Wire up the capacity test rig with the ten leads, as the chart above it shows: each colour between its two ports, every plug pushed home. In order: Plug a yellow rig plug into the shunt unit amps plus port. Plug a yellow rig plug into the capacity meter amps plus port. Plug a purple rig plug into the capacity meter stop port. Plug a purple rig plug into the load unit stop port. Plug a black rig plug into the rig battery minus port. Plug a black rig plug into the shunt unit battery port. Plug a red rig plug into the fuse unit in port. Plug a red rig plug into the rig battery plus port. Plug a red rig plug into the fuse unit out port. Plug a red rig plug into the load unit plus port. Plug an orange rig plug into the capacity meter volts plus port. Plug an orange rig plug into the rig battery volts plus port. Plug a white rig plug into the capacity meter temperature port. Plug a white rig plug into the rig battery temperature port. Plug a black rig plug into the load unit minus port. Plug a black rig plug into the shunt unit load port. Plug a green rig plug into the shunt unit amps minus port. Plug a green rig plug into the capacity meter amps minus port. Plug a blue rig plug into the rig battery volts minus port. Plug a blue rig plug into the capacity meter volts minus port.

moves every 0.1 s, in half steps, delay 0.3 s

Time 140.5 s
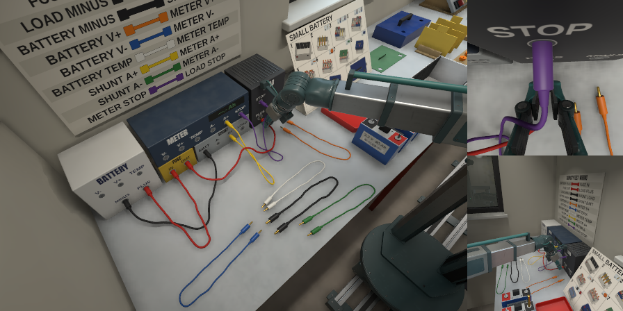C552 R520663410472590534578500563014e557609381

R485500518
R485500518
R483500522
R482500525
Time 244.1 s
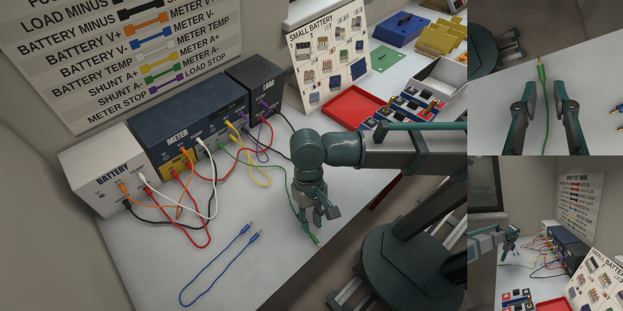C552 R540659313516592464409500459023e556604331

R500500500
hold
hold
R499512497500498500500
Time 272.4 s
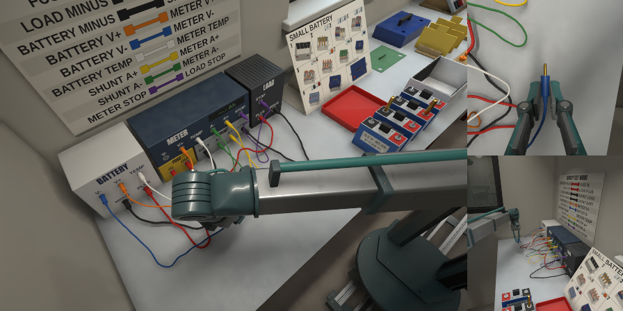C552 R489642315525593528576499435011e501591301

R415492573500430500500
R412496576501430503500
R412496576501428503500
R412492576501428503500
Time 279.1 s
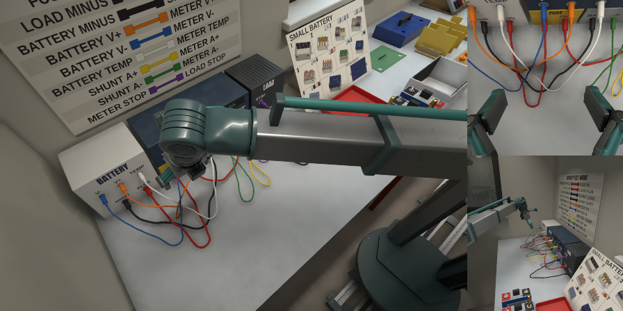C552 R463620330477593528577501563096e501571315

hold
hold
hold
hold
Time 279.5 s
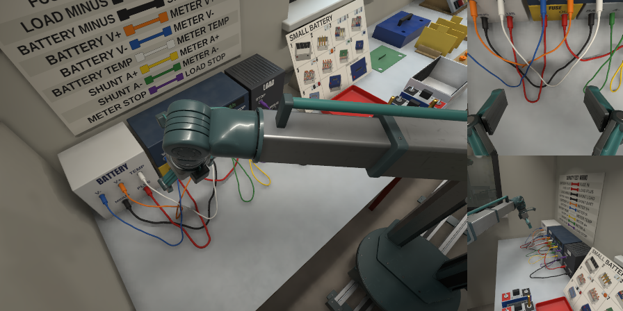C552 R464619328477593528577501563096e502570313

hold
hold
hold
hold
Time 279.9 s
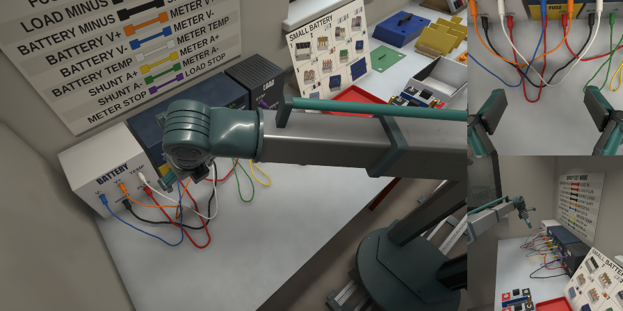C552 R464619328477593528577501563096e502570313

hold
hold
hold
hold
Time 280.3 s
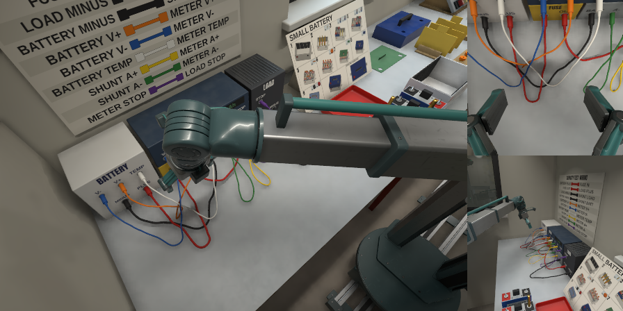C552 R464619328477593528577501563096e502570313

done
